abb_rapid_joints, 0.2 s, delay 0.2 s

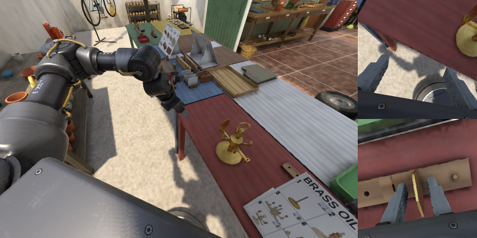R joints 87 74 -125 99 -47 -20 -23, 414 -590 63, 18 -19 -97, -71 -70 0, 32. L joints 94 40 -92 121 -69 -19 -43, 544 181 273, 42 -25 -87, -51 -86 0, 84. Torso joints 863. Base. Camera 123 28 716, 62 24 -75, 36 -93 0
T_ROB_R: MoveAbsJ [87.3,74.3,-125.1,98.7,-46.9,-19.9,-23.3], vmax, fine, tool0;
T_ROB_R: g_MoveTo 31.7;
T_ROB_L: MoveAbsJ [94.3,40.4,-91.9,120.6,-69.5,-18.7,-43.5], vmax, fine, tool0;
T_ROB_L: g_MoveTo 83.8;
Set_torso [862.7];
Set_base [0.0,0.0,0.0];

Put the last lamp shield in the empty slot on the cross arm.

T_ROB_R: MoveAbsJ [87.2,74.5,-125.0,98.8,-46.7,-20.2,-23.5], vmax, fine, tool0;
T_ROB_R: g_MoveTo 0.0;
